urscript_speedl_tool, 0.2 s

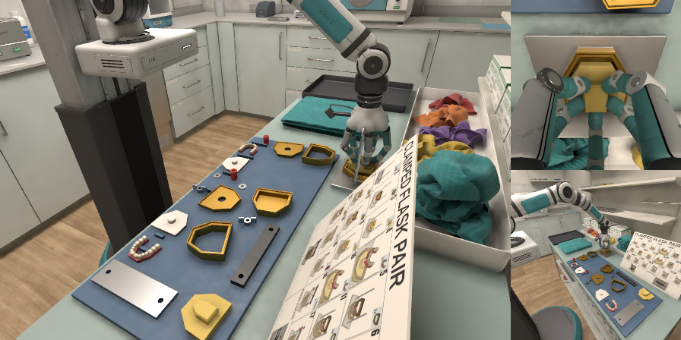R 279 430 711, 6 100 -3, 99 -6 13, 29, tips 0 -23 146, 22 -6 146, 12 16 146, -15 19 146, -20 -6 146. Base. Camera 496, -2 54 84, 100 4 0

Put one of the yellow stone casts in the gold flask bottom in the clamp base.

speedl(in_tool([0.006, -0.006, 0.030, -0.01, -0.01, 0.00]), a=5)
rq_move(232)
set_thumb([0.000, 0.000, 0.000])
set_index([0.000, 0.000, 0.000])
set_middle([0.000, 0.000, 0.000])
set_ring([0.000, 0.000, 0.000])
set_little([0.000, 0.000, 0.000])
set_base([0.000, 0.000, 0.00])
